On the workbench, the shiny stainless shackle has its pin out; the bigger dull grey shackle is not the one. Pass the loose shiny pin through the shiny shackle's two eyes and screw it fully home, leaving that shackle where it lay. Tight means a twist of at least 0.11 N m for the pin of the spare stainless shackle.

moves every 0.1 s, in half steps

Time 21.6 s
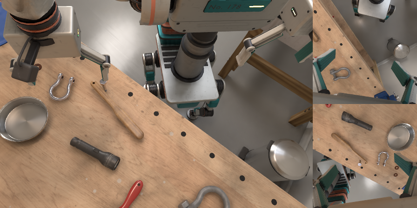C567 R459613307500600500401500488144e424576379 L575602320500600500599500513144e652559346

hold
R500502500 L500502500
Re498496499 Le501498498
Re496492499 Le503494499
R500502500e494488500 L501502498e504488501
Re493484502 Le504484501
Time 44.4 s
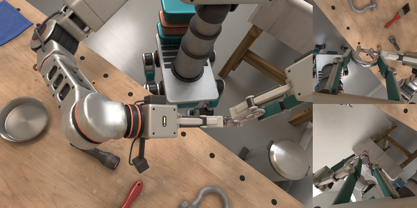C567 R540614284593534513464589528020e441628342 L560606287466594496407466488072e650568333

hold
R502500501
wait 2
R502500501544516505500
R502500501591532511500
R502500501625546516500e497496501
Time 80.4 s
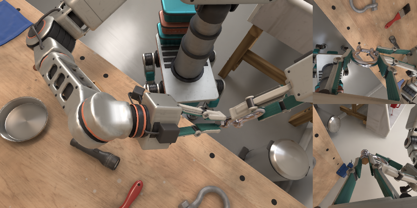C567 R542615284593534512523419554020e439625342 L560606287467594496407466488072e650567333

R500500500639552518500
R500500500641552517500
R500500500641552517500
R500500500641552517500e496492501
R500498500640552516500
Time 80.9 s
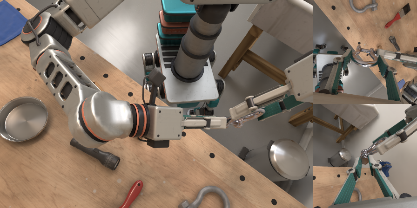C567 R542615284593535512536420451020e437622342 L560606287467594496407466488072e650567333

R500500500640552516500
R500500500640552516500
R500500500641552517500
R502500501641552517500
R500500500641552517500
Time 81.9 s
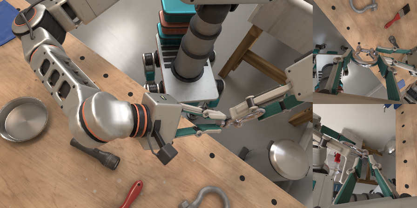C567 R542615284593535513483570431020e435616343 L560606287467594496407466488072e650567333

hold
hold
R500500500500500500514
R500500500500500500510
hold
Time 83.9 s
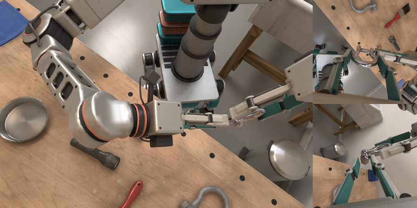C567 R542615284593535512535406497030e438623342 L560606287466594496407466488072e650568333

R500500500367450484500
R500500500367450482500
R499500502367450482500
R500500500367452482500
R500500500367452484500e511516499
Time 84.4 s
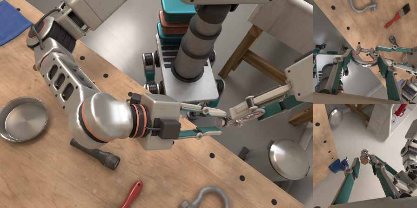C567 R542615284593534513509446584030e439625342 L560606287466594496407466488072e650568333

R500500500367452484500
R500498500367450484500
R500500500367450484500
R500500500369450484500
R500500500369452484500
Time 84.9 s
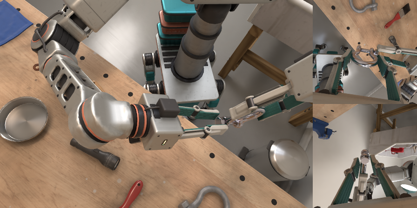C567 R542615284593535513474538589030e441627342 L560606287466594496407466488072e650568333

R500500500371452483500
R502500501385458485500
R500500500407466488500
R499500502435476492500
R499500502459484496469
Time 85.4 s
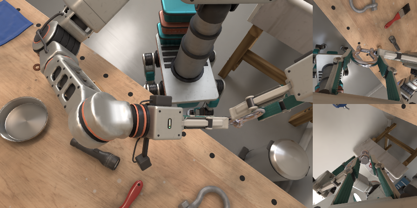C567 R542615284593534512463587534030e442628342 L560606287466594496407466488072e650567333

hold
hold
hold
hold
hold
R500500500508504500500
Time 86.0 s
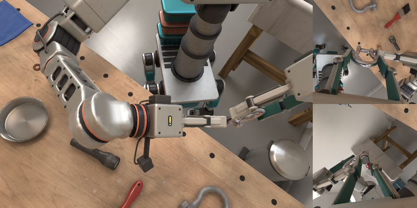C567 R542615285593535513463589528020e442628342 L560606287466594496407466488072e650567333

R500500500544518505500
R500500500587532510500
R500500500619544514500
R500500500633550516500e498496499
R500498500639552518500
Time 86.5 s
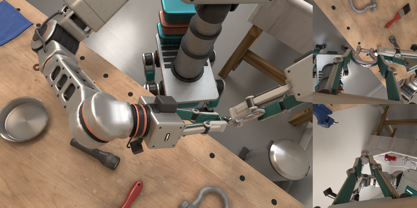C567 R542615285593534513472544585020e441628342 L560606287467594496407466488072e650567333

R500500500641552519500
R500500500641552517500
R500500500641552517500
R500500500640552516500
R500498500639552518500
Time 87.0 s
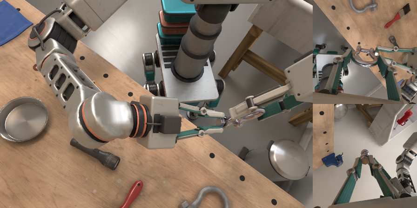C567 R542615284593534512508447584020e440626342 L560606287467594496407466488072e650567333

R502500501639552518500
R500500500641552517500
R500500500641552517500
R500500500641552517500e496494501
R500498500641552517500
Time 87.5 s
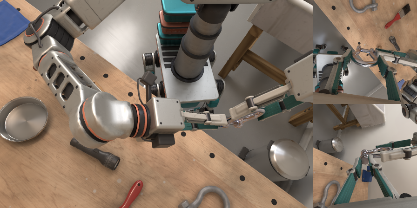C567 R542615284593535512536407493020e438623342 L560606287467594496407467488072e650567333

R502500501640552516500
R500498500640552516500
R500498500640552516500
R500500500641552517500
R500500500641552517500
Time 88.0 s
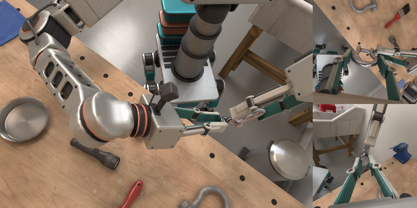C567 R542615285593535512524467409020e437621342 L560606287467594496407466488072e650567333

R500500500641552517500
R500500500640552516500
R500500500640552516500
R500498500633550516500
R500498500595536511500
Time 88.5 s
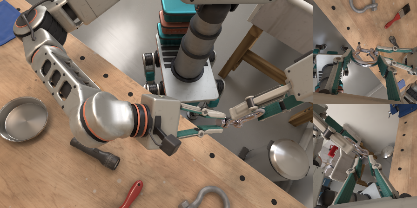C567 R542615284593535512488560421020e435617343 L560606287467594496407466488072e650567333

R500500500553520506500
hold
R500500500
hold
hold
R500500500500500500514
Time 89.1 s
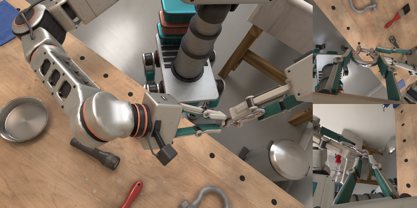C567 R542615285593535512482571432020e435616343 L560606287467594496407466488072e650567333

R500500500500500500510
hold
hold
R501500503478490497500
R501500503436476491500
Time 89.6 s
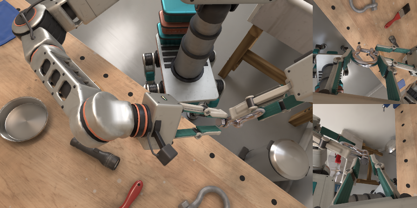C567 R542615285593535512484569430030e435616343 L560606287466594496407466488072e650568333

R500500500399462488500
R500500500377456485500
R500498500371452485500
R500500500369452484500
R500500500367450484500e511522497
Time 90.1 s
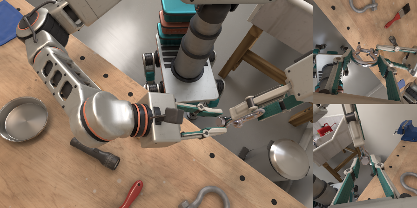C567 R542615285593535512515495401030e436619343 L560606287466594496407466488072e650568333

R500500500367450484500
R500500500367450484500
R500498500367452484500
R500500500367452482500
R499500502369450482500
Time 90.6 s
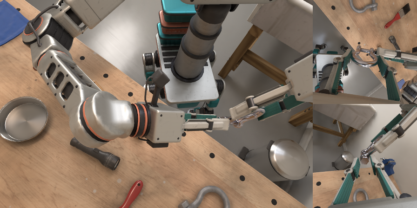C567 R542615285593534512536417458030e438623342 L560606287466594496407466488072e650568333

R500500500369450484500
R500500500367452484500
R502500501367452484500
R500500500367452484500
R500500500367450484500
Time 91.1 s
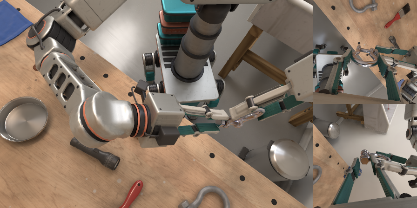C567 R542615285593534512522420555030e439625342 L560606287466594496407466488072e650568333

R500500500367450484500
R500500500367450484500
R500500500369450484500
R500500500369450484500
R500500500369450482500
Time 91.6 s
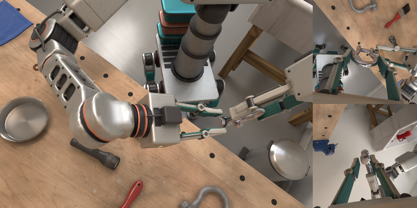C567 R542615284593535513486501599030e441627342 L560606287466594496407466488072e650568333

R500500500367450482500
R499500502367452482500
R499500502377456485500
R502500501395462488500
R502498501421470490500
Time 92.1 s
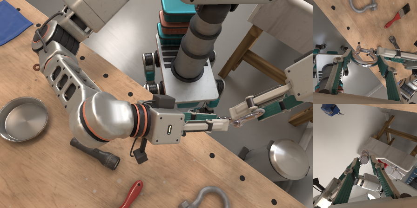C567 R542615285593535512464578552030e441628342 L560606287466594496407466488072e650568333

R500498500449480495500
R500500500472490496469
R500500500486496498500
hold
hold
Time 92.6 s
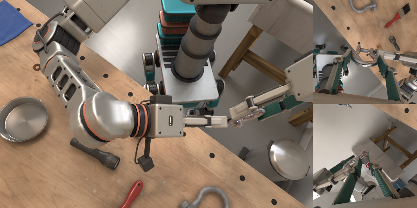C567 R542615285593534512463589528020e442628342 L560606287467594496407466488072e650568333

R500500500524508503500e504504499
R500500500569524509500
R500500500607540512500
R500500500629548517500
R500500500637550517500
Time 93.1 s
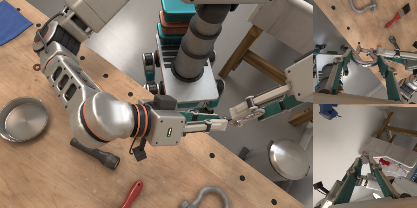C567 R542615284593535512468561573020e442628342 L560606287466594496407466488072e650568333

R500498500640552516500
R500500500640552516500
R499500502640552516500
R499500502641552517500
R500500500641552517500e498494499
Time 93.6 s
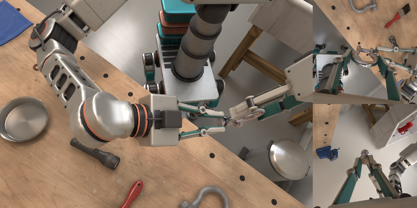C567 R542615285593534512501465594020e440626342 L560606287467594496407466488072e650567333

R500500500641552517500
R500500500641552517500
R500500500641552517500
R500498500640552516500
R500498500640552516500
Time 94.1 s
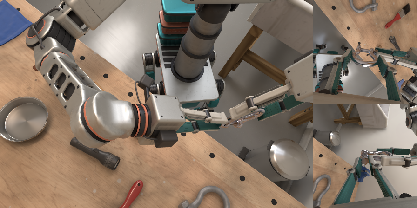C567 R543615285593535512533407514020e439624342 L560606287467594496407467488072e650567333

R500498500640552516500
R500500500641552517500
R500500500641552517500
R500500500641552517500
R500500500640552516500
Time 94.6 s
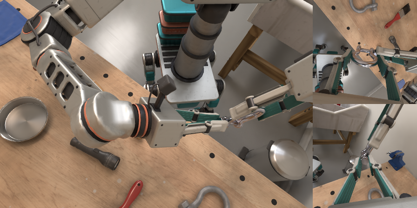C567 R543615285593535512530449419020e437621342 L560606287467594496407466488072e650567333

R500500500640552516500
R500500500640552516500e496490499
R500498500641552517500
R500500500641552517500
R500498500617542515500
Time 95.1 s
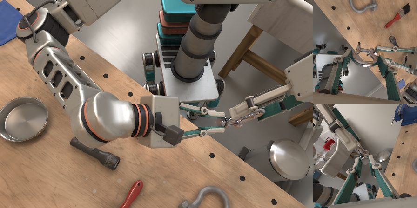C567 R543615285593535512494546411020e436618343 L560606287467594496407466488072e650567333

R500500500573526508500
hold
hold
hold
hold
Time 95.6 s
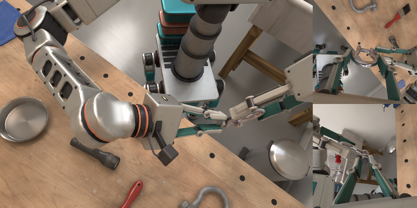C567 R543615284593535513483571432020e436617343 L560606287467594496407466488072e650567333

R499498502500500500514
R500498500500500500510
hold
R500500500
R500500500494498498500
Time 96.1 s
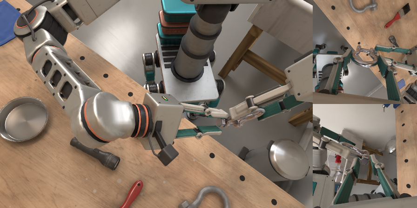C567 R543615284593535512483571431030e436617343 L560606287466594496407466488072e650567333

R499500502458484495500
R499500502418470489500
R501500503387458486500
R502500501373454484500
R500500500369452484500
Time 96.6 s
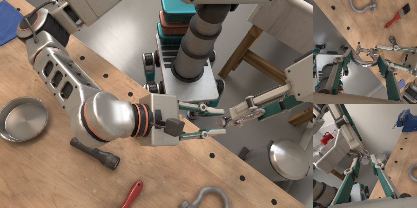C567 R543615285593534512508514401030e436619343 L560606287466594496407466488072e650567333

R500500500367450484500
R500500500367450484500
R500500500367450484500
R500500500367452484500
R500500500367452484500
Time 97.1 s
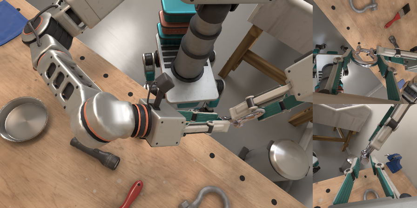C567 R543615285593534512535428440030e438622342 L560606287466594496407466488072e650567333

R500500500367452484500
R500500500367450484500
R500500500367450484500
R500500500369450484500
R499500502369452482500
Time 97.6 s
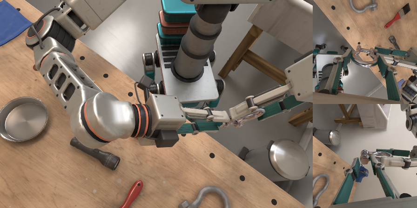C567 R543615285593535513528412537030e439624342 L560606287466594496407466488072e650567333

R500500500367452482500
R500500500367452484500
R502500501367450484500
R502500501367450484500e511514497
R500500500367450484500
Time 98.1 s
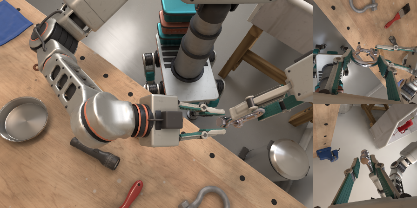C567 R543615285593534513493482598030e440626342 L560606287466594496407466488072e650567333

R500500500367452484500
R500500500369452484500
R499500502369450484500
R500500500371452485500
R500500500385456485500
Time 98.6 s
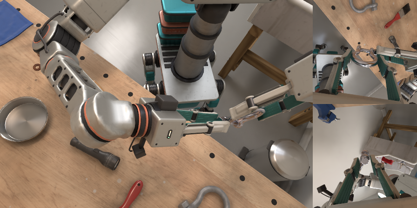C567 R543615285593535512466569564030e442628342 L560606287466594496407466488072e650567333

R500500500407464488500
R500500500435476492500
R500500500459486496469
hold
hold
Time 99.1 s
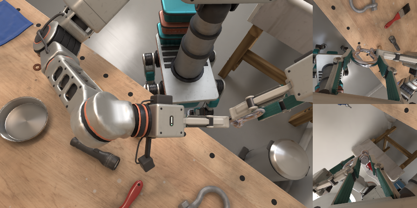C567 R543615285593535512463588529021e442629342 L560606287466594496407466488072e650567333

hold
hold
hold
R500500500506502500500
R500500500542516505500
R500500500585532510500
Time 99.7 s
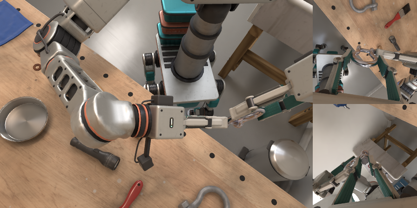C567 R543615285593535512463584541020e442628342 L560606287467594496407466488072e650567333

R500498500617542513500e500500500
R500498500629548515500
R500498500633550516500
R500500500635550517500
R499500502635550517500
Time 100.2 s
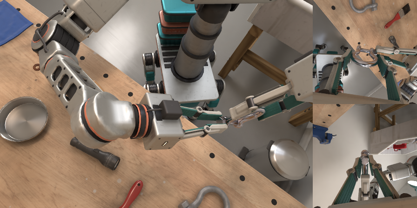C567 R543615285593535513483509598020e441627342 L560606287467594496407466488072e650567333

R500500500635550517500
R500500500635550517500
R500500500636550515500
R502500501636550515500
R500500500635550517500
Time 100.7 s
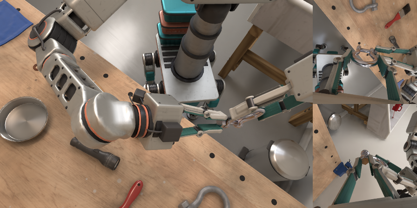C567 R543615285593534513520423561020e440625342 L560606287467594496407467488072e650567333

R500498500635550517500e496494501
R500498500635550517500
R500500500635550517500
R500500500635550517500
R500500500635550517500
